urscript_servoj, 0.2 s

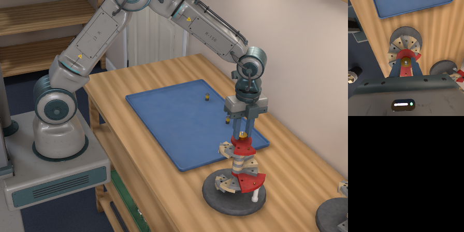R joints 12 32 -27 94 16 58 53, 515 -276 232, 0 0 -100, 99 -12 0, 27. Torso joints 555. Base. Camera -186 -1152 1024, 40 73 -56, 89 -46 3
servoj([0.2065, 0.5550, -0.4695, 1.6452, 0.2823, 1.0083, 0.9217])
rq_move(192)
set_torso([0.555])
set_base([0.000, 0.000, 0.0000])

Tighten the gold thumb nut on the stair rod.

servoj([0.1892, 0.5640, -0.4967, 1.6423, 0.3016, 1.0118, 1.0255])
rq_move(201)
set_base([0.000, 0.000, 0.0001])
